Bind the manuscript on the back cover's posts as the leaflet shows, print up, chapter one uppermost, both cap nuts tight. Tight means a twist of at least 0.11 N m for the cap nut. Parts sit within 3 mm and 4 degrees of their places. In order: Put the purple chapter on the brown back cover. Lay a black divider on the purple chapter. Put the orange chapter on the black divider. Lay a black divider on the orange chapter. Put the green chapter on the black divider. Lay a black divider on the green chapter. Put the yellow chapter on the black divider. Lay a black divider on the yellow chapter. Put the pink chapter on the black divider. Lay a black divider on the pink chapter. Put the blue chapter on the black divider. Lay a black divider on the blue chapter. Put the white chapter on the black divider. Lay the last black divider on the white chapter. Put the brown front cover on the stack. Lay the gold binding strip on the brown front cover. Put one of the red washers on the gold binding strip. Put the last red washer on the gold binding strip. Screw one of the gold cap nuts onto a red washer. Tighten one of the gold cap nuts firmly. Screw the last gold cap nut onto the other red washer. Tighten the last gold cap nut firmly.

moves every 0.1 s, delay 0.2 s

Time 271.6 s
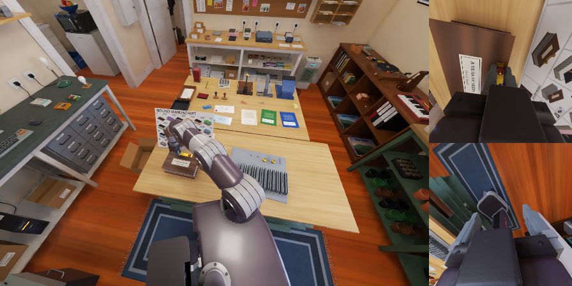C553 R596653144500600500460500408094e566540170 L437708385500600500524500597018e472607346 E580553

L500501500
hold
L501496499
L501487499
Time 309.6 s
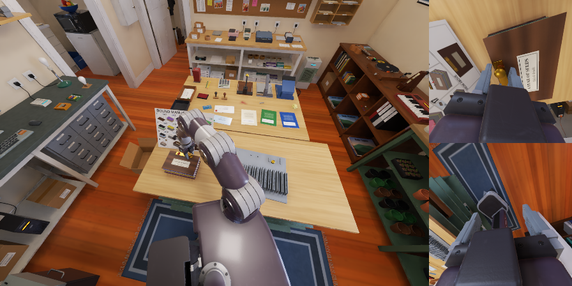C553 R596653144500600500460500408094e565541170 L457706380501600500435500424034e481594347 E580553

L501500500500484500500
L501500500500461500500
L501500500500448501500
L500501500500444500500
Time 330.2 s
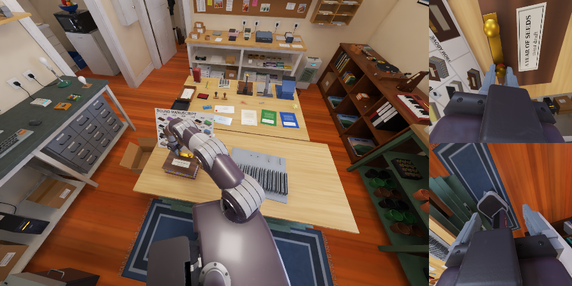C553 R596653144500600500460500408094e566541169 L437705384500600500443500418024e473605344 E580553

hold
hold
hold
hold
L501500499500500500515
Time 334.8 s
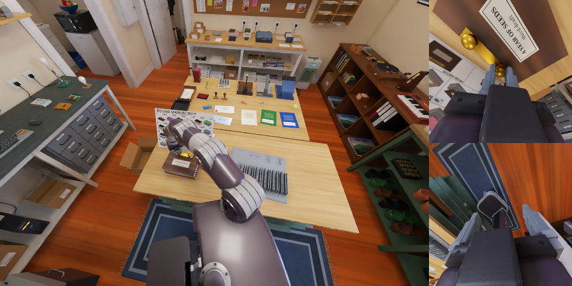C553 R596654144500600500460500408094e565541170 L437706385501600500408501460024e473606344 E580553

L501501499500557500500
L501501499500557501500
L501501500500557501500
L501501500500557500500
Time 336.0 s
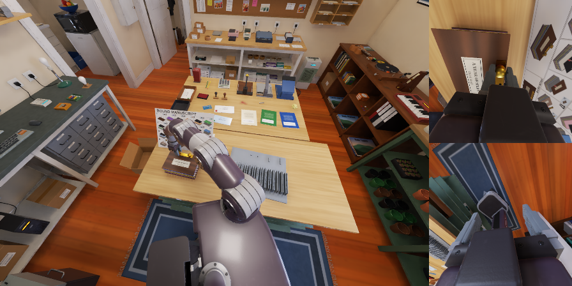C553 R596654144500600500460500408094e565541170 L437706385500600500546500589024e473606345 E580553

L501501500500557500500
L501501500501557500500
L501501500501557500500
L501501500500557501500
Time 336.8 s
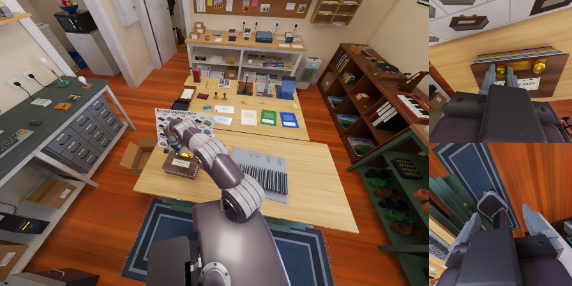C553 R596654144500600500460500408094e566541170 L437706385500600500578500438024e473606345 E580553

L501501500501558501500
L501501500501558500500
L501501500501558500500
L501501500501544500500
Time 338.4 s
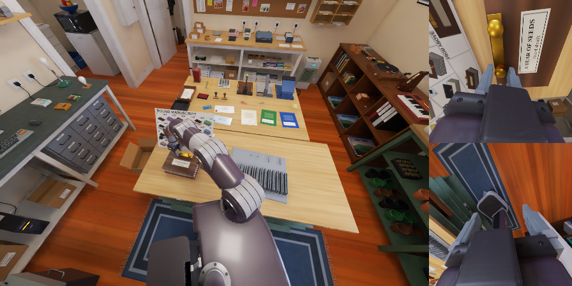C553 R596654144500600500460500408094e565541170 L437706385500600500458500409033e473606345 E580553

L501500499500443500500
L501500500500442500500
L501501500500443500500
L501501499500443499500
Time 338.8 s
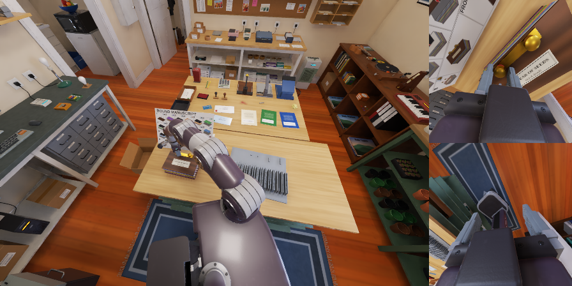C553 R596654144500600500460500408094e565541170 L437706385500600500541500409033e473606344 E580553

L501500499500443499500
L500500500499443500500
L501500500499442500500
L501501499500442500500
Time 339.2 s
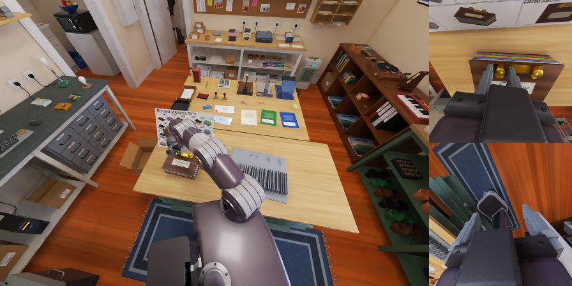C553 R596654144500600500460500408094e565541170 L437706385500600500596500473033e473606344 E580553

L501501499500442500500
L501500500500443500500
L501500500500443500500
L501501500501443500500
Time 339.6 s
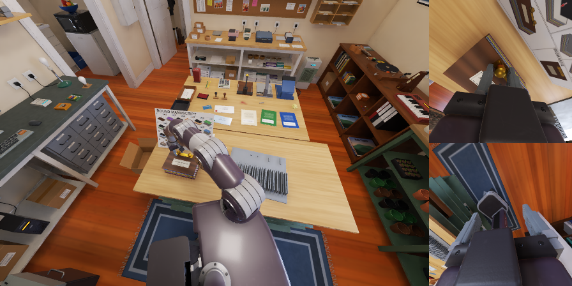C553 R596654144500600500460500408094e565541170 L437706385500600500581500558033e473606345 E580553

L500501499501444500500
L500500499500443499500
L501500499500443499500
L501501500500443500500
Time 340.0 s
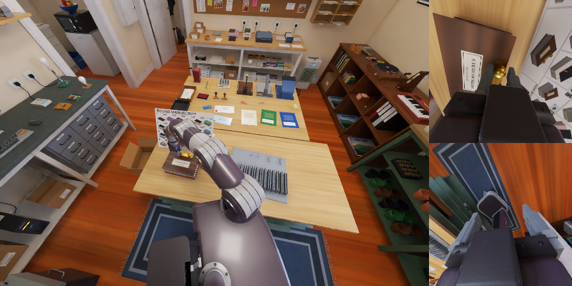C553 R596654144500600500460500408094e565541170 L437706385500600500508500600033e473606345 E580553

L501500500500442500500
L501500500500443500500
L501501499500444500500
L501501499500443500500
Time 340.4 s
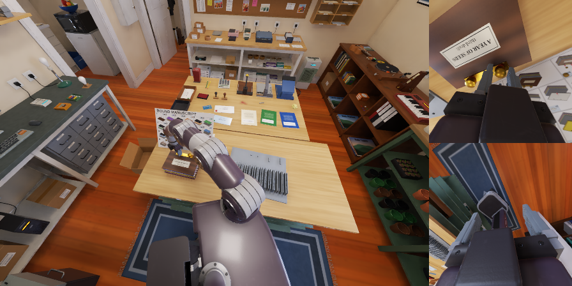C553 R596654144500600500460500408094e565541170 L437706385500600500427500569033e473606345 E580553

L500500500500443500500
L500500500500447500500
L501500499500466500500
hold
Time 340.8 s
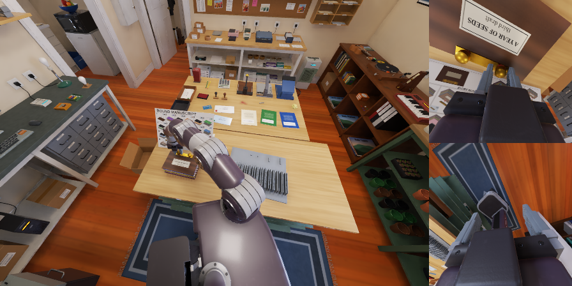C553 R596654144500600500460500408094e565541170 L437706385500600500401500489033e473606344 E580553

hold
hold
L501501500500500500467
hold
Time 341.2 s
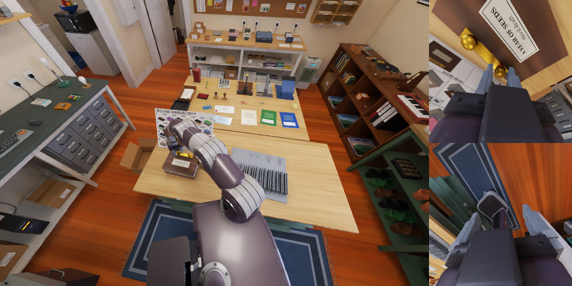C553 R596654144500600500460500408094e565541170 L437706385500600500408500460033e473606344 E580553

hold
hold
L501501500500513500500
L501501500500537500500
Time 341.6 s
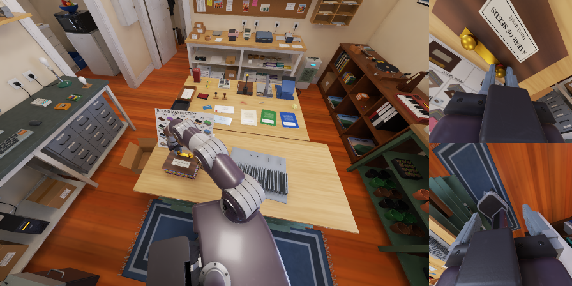C553 R596654144500600500460500408094e565541170 L437706385500600500408500460024e473606345 E580553

L501501500500552500500
L501501500500556501500
L501501500500557501500
L501501500500557500500
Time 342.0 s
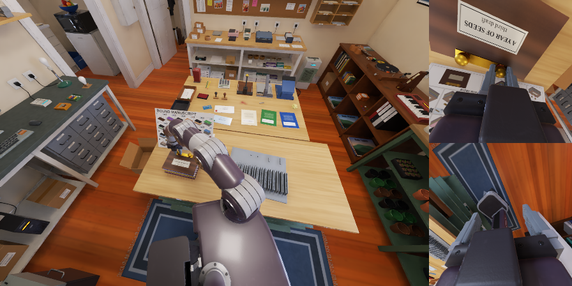C553 R596654144500600500460500408094e566541170 L437706385500600500402500518024e473606345 E580553

L501501500501557500500
L501501500501557500500
L501501500500557500500
L501501500500558501500
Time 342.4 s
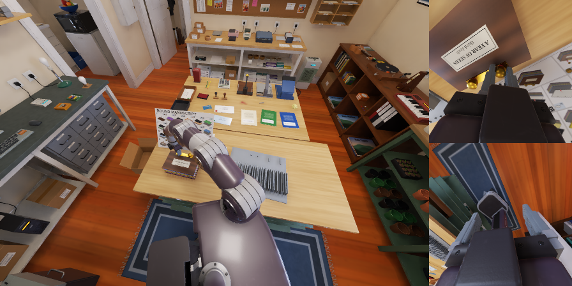C553 R596654144500600500460500408094e566541170 L437706385500600500451500587024e473606345 E580553

L501501500501557501500
L501501500500557500500
L501501499500557500500
L501501499500557500500
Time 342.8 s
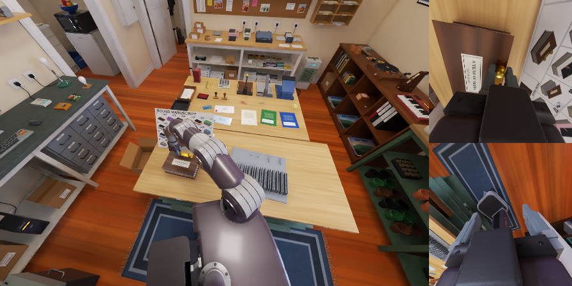C553 R596654144500600500460500408094e565541170 L437706385500600500536500593024e473606345 E580553

L501501499500558500500
L501501499500557500500
L501501499500557500500
L501501499500557500500
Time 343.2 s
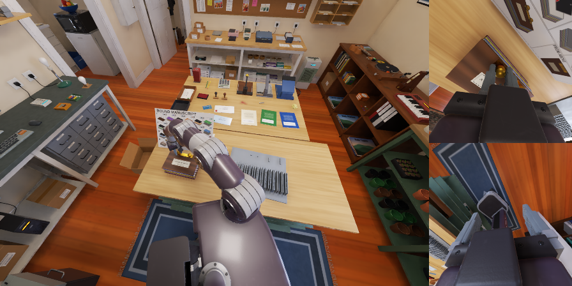C553 R596654144500600500460500408094e565541170 L437706385500600500595500532024e473606344 E580553

L501501499500558500500
L501501499500557500500
L501501499501558500500
L501501499501558500500
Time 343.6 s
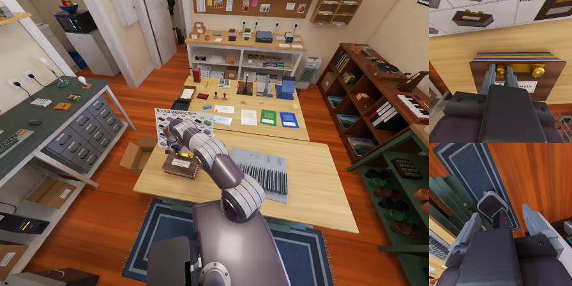C553 R596654144500600500460500408094e565541170 L437706385500600500585500448024e473607345 E580553

L501501499500557501500
L500501499501557501500
L500501499501558501500
L500501500501557501500
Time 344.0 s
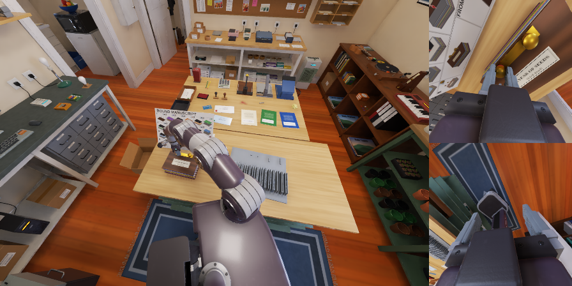C553 R596654144500600500460500408094e565541170 L437706385500600500513500401024e473606345 E580553

L500501500500544500500
L501500500500521500500
hold
hold
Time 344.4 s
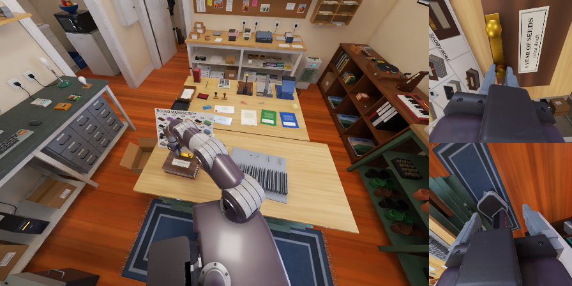C553 R596654144500600500460500408094e565541170 L437706385500600500445500417024e473607345 E580553

hold
L500500500501500500514
L500500500500500500509
hold
hold
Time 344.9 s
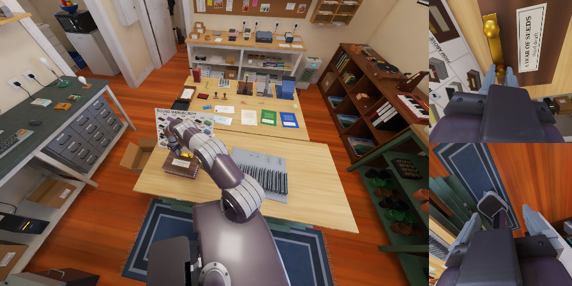C553 R596654144500600500460500408094e565541170 L437706385500600500443500418024e473606344 E580553

L501501499501487500500
L501501499500463500500
L501501499500447500500
L501500500500443500500
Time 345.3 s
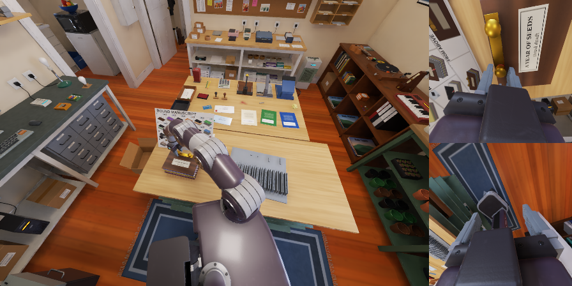C553 R596654144500600500460500408094e565541170 L437706385500600500450500414033e473606344 E580553

L501500500500443500500
L501500500500443500500
L501501499500443500500
L500500499500442500500
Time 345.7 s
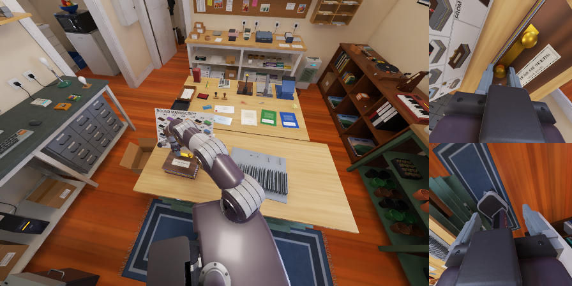C553 R596654144500600500460500408094e565541170 L437706385500600500531500405033e473606344 E580553

L500500500500443499500
L501500500500443499500
L501501499499443500500
L501501499499443500500
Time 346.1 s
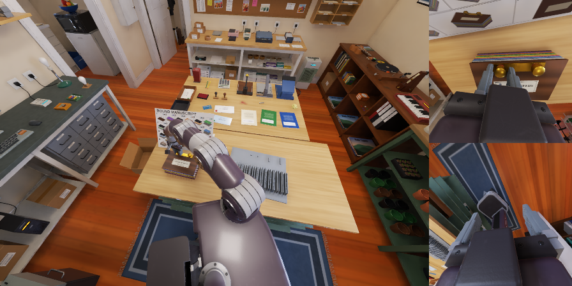C553 R596654144500600500460500408094e565541170 L437706385500600501593500464033e473606344 E580553

L501500500500443500500
L501500500500443500500
L501501500500443500500
L501501499501442500500
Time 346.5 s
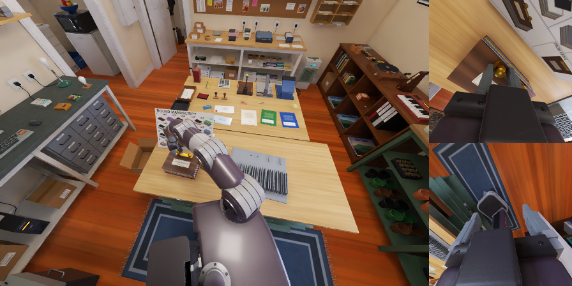C553 R596654144500600500460500408094e565541170 L437706385500600500587500549033e473606345 E580553

L501500499501443500500
L501500500500443499500
L501500500500443499500
L500501499500443500500
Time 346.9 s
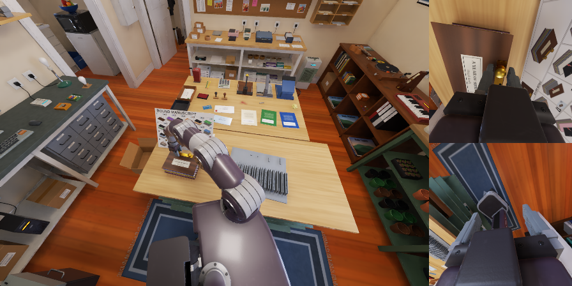C553 R596654144500600500460500408094e565541170 L437706385500600500518500598033e473606344 E580553

L500501499500443500500
L501500500500443500500
L501500500500442500500
L501501500500443500500
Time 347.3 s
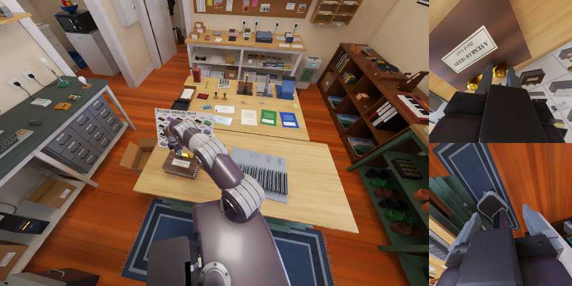C553 R596654144500600500460500408094e565541170 L437706385500600500436500577033e473606344 E580553

L501501499500443500500
L501500499500443500500
L500500500500456500500
L500500500500479500500
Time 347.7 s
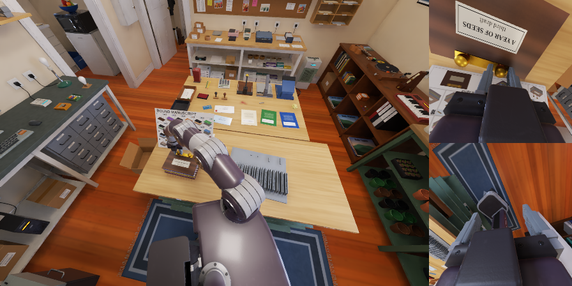C553 R596654144500600500460500408094e565541170 L437706385500600500400500499033e473606344 E580553

hold
hold
L501501499500500500467
hold
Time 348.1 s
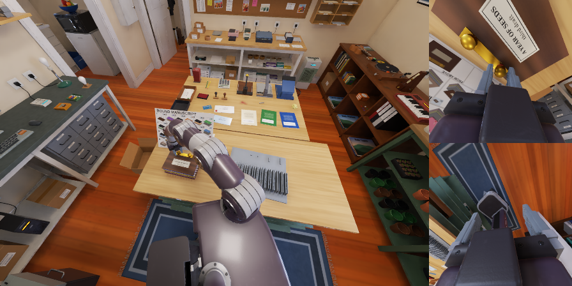C553 R596654144500600500460500408094e565541170 L437706385500600500408500460033e473606344 E580553

hold
hold
L501501499500505500500
L501501499500525500500
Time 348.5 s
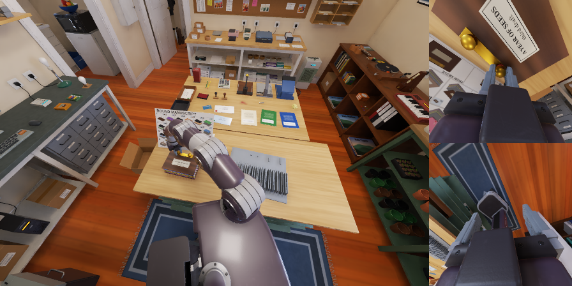C553 R596654144500600500460500408094e565541170 L437706385500600500409500460023e473606344 E580553

L501501499500546501500
L501501499500555501500
L501501499500557500500
L501501499500557500500
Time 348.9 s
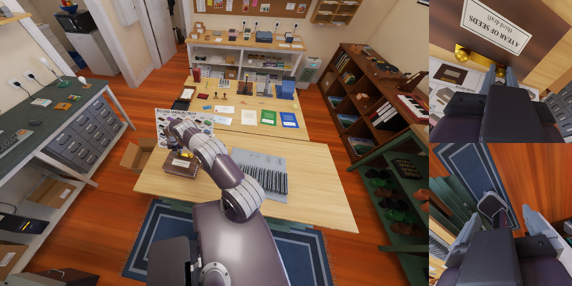C553 R596654144500600500460500408094e565541170 L437706385500600500400500496023e473606344 E580553

L501501499500557501500
L501501499501557501500
L501501500501558500500
L501501500500557500500
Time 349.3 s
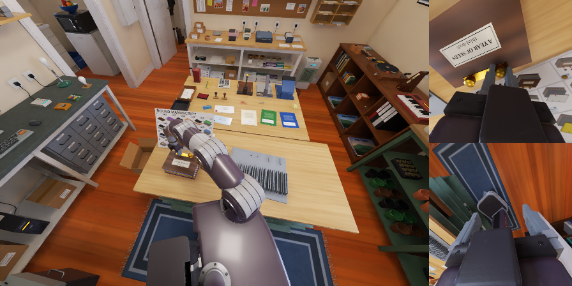C553 R596654144500600500460500408094e565541170 L437706385500600500442500581023e473607344 E580553

L501501500500557501500
L501501500500558500500
L501501500500558500500
L501501500501558500500
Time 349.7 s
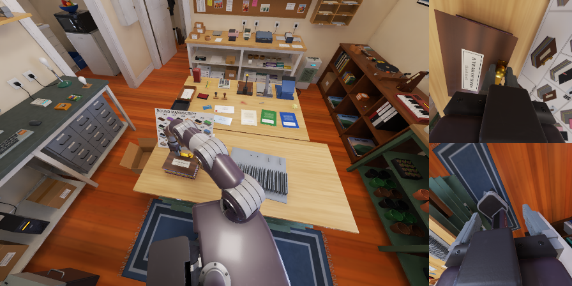C553 R596654144500600500460500408094e565541170 L437706385500600500525500597023e473607345 E580553

L501501500501558500500
L501501500500557500500
L501501500500557500500
L501501500501557500500
